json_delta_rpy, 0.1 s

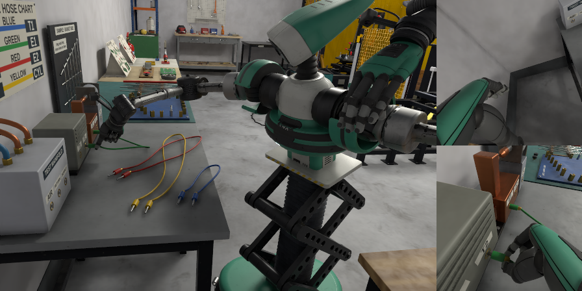R 580 -497 52, 52 -13 -84, -44 -89 -14, 0, tips 13 36 124, 16 56 125, 7 45 63, -10 43 56, -22 42 51. L 336 352 363, 0 0 -100, -100 0 0, 96, tips 15 12 123, 21 -106 124, 4 -106 125, -13 -107 122, -28 -104 102. Base. Camera 881 645 520, -56 -74 -38, -81 58 5

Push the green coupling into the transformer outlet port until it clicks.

{"right": {"position": {"x": 0.8, "y": -0.2, "z": 0.4}}}
